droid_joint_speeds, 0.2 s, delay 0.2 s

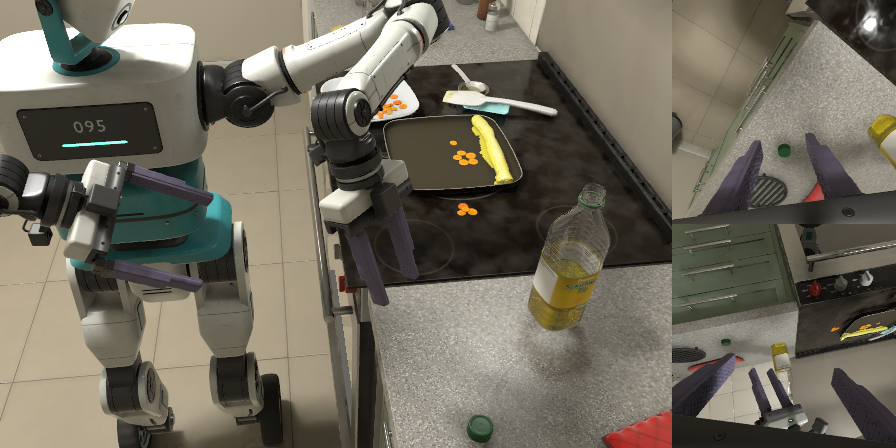R joints 85 23 -72 114 97 -48 17, 342 165 231, -7 86 -51, -94 11 32, 128. L joints -3 115 14 120 -85 82 -103, 408 440 180, 28 26 -92, -67 75 1, 57. Torso joints 380. Camera 1008 300 839, -74 7 -67, 10 99 -1

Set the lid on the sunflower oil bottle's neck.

[-0.52, -0.11, -0.14, -0.08, -0.25, 0.60, -0.99, 0.00, -1.09, 0.25, 0.25, -0.88, 0.03, -0.73, -0.37, 0.55, 0.000]
